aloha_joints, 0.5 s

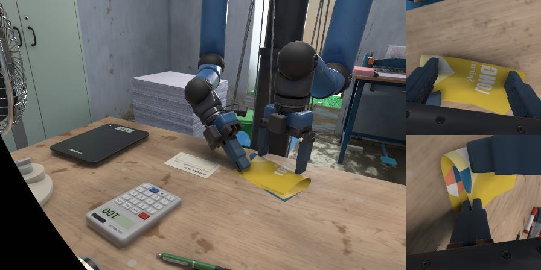R joints -20 -2 95 41 -60 33, 469 58 18, 31 71 -63, 26 57 78, 2. L joints -13 2 108 0 -111 -11, 433 138 39, 0 0 -100, 40 92 0, 94. Torso joints 722. Camera 1008 217 325, -83 -41 -39, -46 89 3
[-0.219, 0.043, 1.886, -0.003, -1.932, -0.193, 1.00, -0.344, -0.042, 1.653, 0.717, -1.040, 0.573, 0.02, 0.722]

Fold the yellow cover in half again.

[-0.211, 0.017, 1.816, 0.000, -1.838, -0.200, 1.00, -0.350, -0.036, 1.635, 0.703, -1.034, 0.574, 0.00, 0.721]
